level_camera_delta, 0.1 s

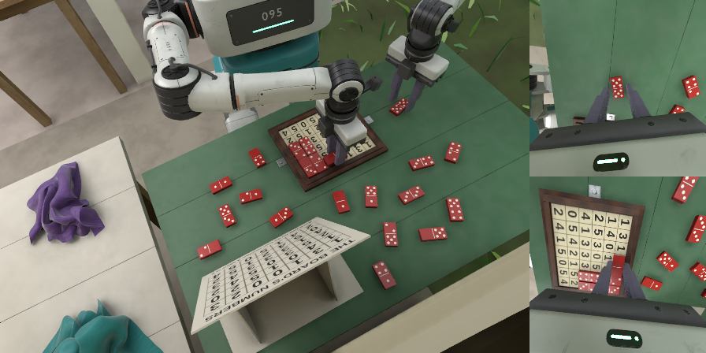R 88 754 454, 0 100 0, 43 0 -90, 26. L 276 763 612, 0 100 0, 66 0 -75, 41. Base. Camera 1574, -10 88 47, 99 12 0

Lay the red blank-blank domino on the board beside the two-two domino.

R500503498500500500475 L500508501500500500500 B500500500
